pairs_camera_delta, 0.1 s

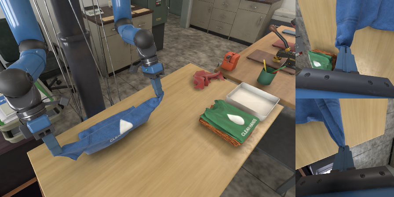R -280 158 519, 27 89 37, 60 14 -78, 2. L 46 -31 736, 28 89 37, -46 -21 86, 3. Base. Camera 650, 0 -75 -66

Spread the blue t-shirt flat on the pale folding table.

R: position x=-1 y=-1 z=+0 grip=+1 | L: position x=-1 y=-2 z=+1 rotation rx=+0.1 ry=+0.0 rz=+0.0 grip=-3 | base forward=+27 left=+3 turn_left=+0.0
